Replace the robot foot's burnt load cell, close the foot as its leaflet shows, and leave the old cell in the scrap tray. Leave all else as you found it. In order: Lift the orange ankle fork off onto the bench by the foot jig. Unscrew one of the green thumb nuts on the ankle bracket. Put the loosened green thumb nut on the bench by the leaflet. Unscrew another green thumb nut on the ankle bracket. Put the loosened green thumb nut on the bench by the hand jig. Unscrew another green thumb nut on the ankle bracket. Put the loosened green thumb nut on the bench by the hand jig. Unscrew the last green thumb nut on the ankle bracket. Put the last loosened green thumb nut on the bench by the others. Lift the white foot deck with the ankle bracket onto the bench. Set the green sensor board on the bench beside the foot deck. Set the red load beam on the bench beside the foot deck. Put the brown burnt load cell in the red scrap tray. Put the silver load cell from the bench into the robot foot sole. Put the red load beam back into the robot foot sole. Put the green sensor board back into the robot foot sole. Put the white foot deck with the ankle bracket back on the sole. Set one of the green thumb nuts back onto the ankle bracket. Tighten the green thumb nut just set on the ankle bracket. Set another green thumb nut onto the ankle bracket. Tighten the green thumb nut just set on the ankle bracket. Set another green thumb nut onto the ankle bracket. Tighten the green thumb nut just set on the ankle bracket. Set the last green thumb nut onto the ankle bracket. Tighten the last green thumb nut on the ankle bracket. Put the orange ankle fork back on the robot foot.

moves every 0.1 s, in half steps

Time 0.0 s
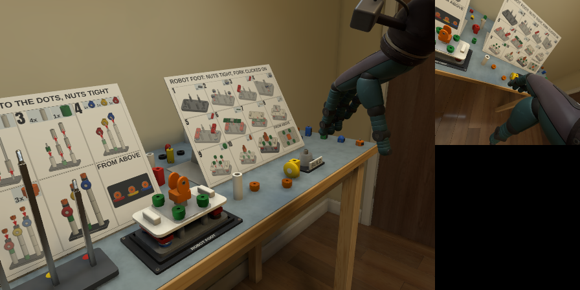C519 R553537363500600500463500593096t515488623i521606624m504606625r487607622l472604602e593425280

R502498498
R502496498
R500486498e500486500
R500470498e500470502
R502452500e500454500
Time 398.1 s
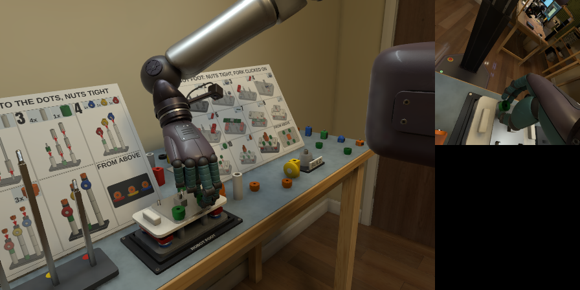C519 R491564371500600500548500413022t515527625i523565625m507564626r490540566l479539560e550470405

Rt500506500i500495500m500496500
Rt501508498i500497499m500496498l500500499
Rt502518494i499492497m499491496r500500497l500500498
Rt502522492i498491496m499490495l501500497
Rt502519493r500500497
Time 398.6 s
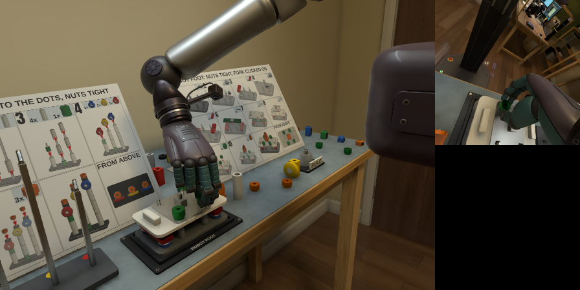C519 R491564371500600500548500412015t515532624i523562625m506561625r490540564l479539557e550470405

R504498498500506500500t502521493i498489497m500489496r500500497l501501497
R504498500500526500500t503522492m500489495r500500497
R506498500500556500500m500489495r500500497l500500498
R506498500500592500500t503521492r500500497l500500498e586492517
R506498498500620500500
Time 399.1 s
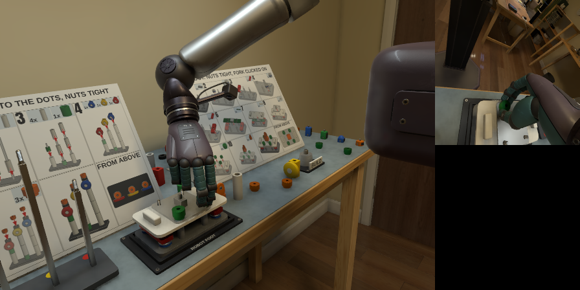C519 R491564371500600500517500401014t514532624i523561625m507561625r491540560l479540554e557469407

R506498498500638500500t503521493i499490497m499490496r500501497l500501498e620474511
R504498498500644500500t504519493i499492497m499491496l500501498
R504498496500648502500t504518494
R502498496500648502500t504516495i499493498m500492497r499501499l500501499
R502498494498646502500l500501499
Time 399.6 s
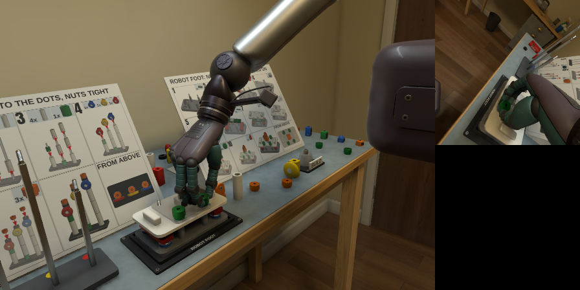C519 R491565371501600501427501432015t514531624i523561625m506561625r490541557l479541552e575458407

R500498492498644502500t503517495i499493498r499501499
R500498492498644502500r500501499e333354418
R498496496500646502500t505516495i499496498m499494497r500502499e313388406
R500498502502648502500i500498499m499495498
R500498508506648500500t506515496i500502501
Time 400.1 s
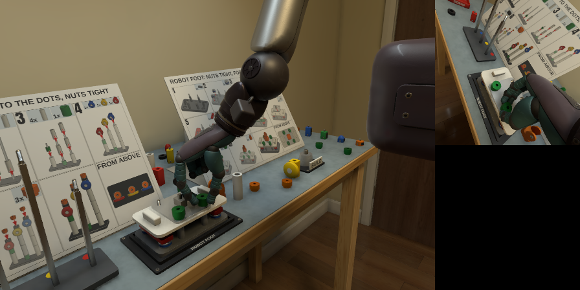C519 R491565370499600497403500526014t514530624i523557624m506561625r490543556l478542551e548433393

R502498508506648498500t506517495i500501501m500493498
R504498506506648496500t505520494i500498500m500492497e373504423
R504498504504648496500t503519494i500497499
R504498502502648496500t501517495i499496499e419524451
R504498502502648496500t500515496i499497499m500493498
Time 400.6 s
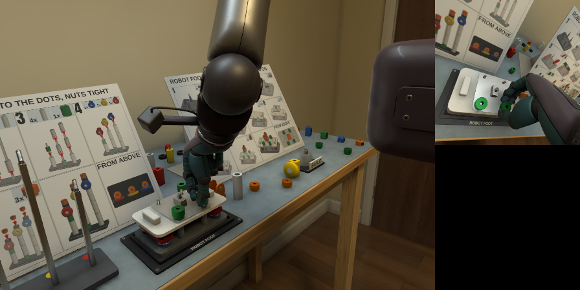C519 R490564371499600499472500596014t517531624i523558625m506560625r490543556l478542551e524434380

R504498500500648498500t499513496i500498499
R506498500500648498500t499512496i500499499m500495498
R506498498500648498500t499510497i500501500m500496498e480550512
R506500498498648498500t500509498i500502501
R506500498498648498500t500511497i500500501m500495498r500500501
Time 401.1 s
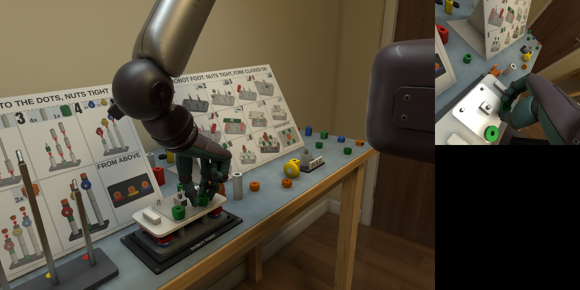C519 R491565372499600501567500574015t515530624i523560625m507561626r490543556l478542551e518442380

R506500498498648498500t501513496i500498499m499493497
R504498498498648498500t501512497i499496499m499494498
R504498498498648500500t500511497i500497499r500500499
R504498496498642500500t500512497
R502498494498628500500t500511497
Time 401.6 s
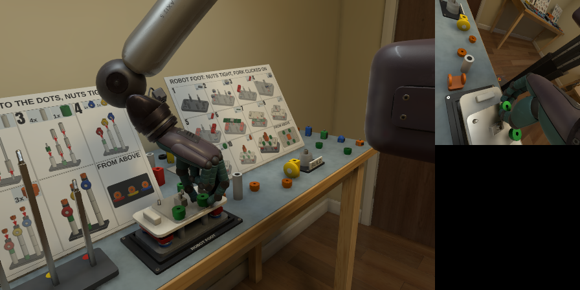C519 R492565372500600501598500482014t515531624i524559625m506562626r490543556l478542551e523450388

R500500494498606500500t500510497i499498499m500494498
R500498496498570500500t499506499i499500500m500496499
R500498496r500500501l500500501
Rm500495498r500499502l500499502
Rt499505498m500496498r500499503
